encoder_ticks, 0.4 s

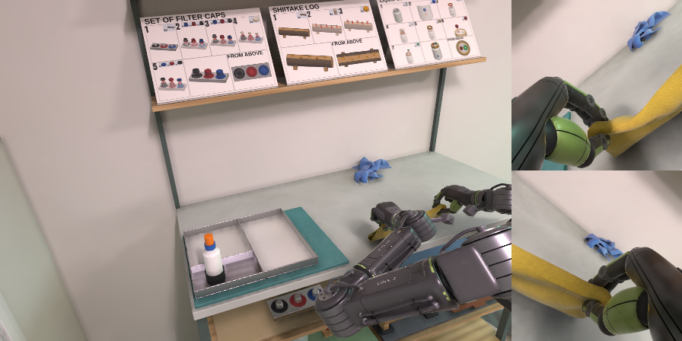R joints 43 41 -63 132 -2 -82 68, 476 -110 83, 47 4 -88, 88 8 47, 0, tips 20 42 123, 26 55 126, 9 52 124, -10 43 56, -22 42 51. L joints 38 42 -57 133 0 -77 62, 472 108 85, 47 -8 -88, -87 14 -47, 1, tips 17 -39 123, 25 -56 125, 9 -55 124, -10 -43 56, -22 -42 51. Torso joints 405. Base. Camera -258 694 699, 88 -23 -41, -28 -95 -9
2532,2515,1332,3551,2023,1112,2819,0,20,42,123,26,55,126,9,52,124,-10,43,56,-22,42,51,2480,2524,1394,3563,2044,1168,2759,1,17,-39,123,25,-56,125,9,-55,124,-10,-43,56,-22,-42,51,405,0,0,2048

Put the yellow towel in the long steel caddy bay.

2625,2491,1395,3546,2146,1057,2765,0,20,72,108,20,38,118,5,40,117,-10,44,56,-22,42,51,2577,2499,1453,3558,2169,1105,2706,0,20,-70,107,20,-38,117,5,-40,116,-10,-43,57,-22,-42,51,405,0,0,2048
